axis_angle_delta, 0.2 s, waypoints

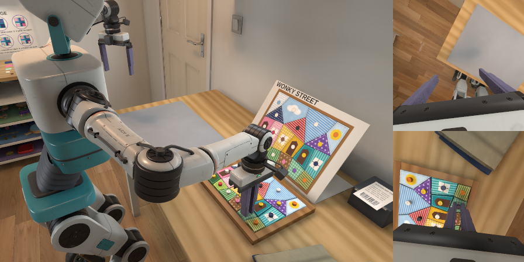R 375 -526 817, 0 0 -100, -100 4 0, 13. L 332 280 1045, 0 0 -100, 50 -87 0, 128. Base. Camera -94 -908 1451, 50 69 -52, 81 -59 0

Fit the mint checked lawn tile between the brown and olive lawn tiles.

right position: 0.0 0.0 0.2; rotation: -0.04 0.11 0.99 0.9; gripper: 3.0
left position: 0.1 -0.1 0.0; rotation: -0.47 0.15 -0.87 0.9
base: 0.0 0.0 0.0
